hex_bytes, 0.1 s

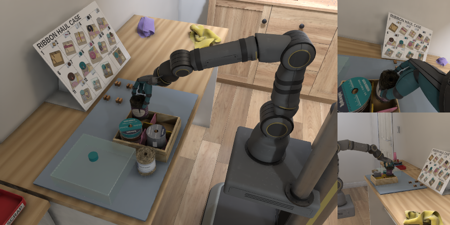R -98 615 732, -33 91 -25, -61 0 79, 36, tips 14 7 105, 13 74 106, 5 38 53. Base. Camera 749, 0 67 74, 100 0 0

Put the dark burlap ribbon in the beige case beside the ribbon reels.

7D07FE86D800800800BD5800800800800800800800800800800800800
